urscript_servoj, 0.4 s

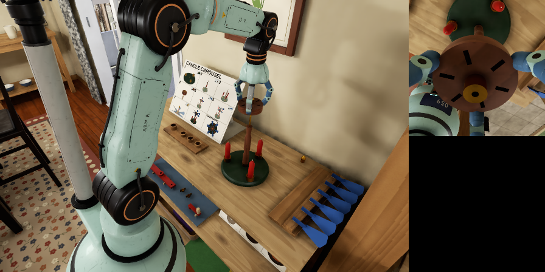R joints -2 11 91 0 72 92, 472 21 314, 1 1 -100, 1 -100 -1, 77, tips 0 -48 146, 39 23 146, -40 23 146. Torso joints 298. Base. Camera -120 -402 735, 52 59 -62, 74 -68 -2
servoj([-0.0402, 0.1860, 1.5805, 0.0078, 1.2526, 1.6009])
rq_move(117)
set_thumb([0.000, -0.048, 0.146])
set_index([0.039, 0.023, 0.146])
set_middle([-0.040, 0.023, 0.146])
set_torso([0.298])
set_base([0.000, 0.000, 0.0000])

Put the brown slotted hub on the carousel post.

servoj([-0.0301, 0.1927, 1.5903, 0.0016, 1.2358, 1.5929])
rq_move(143)
set_thumb([0.000, -0.021, 0.139])
set_index([0.004, 0.003, 0.132])
set_middle([-0.004, 0.003, 0.132])
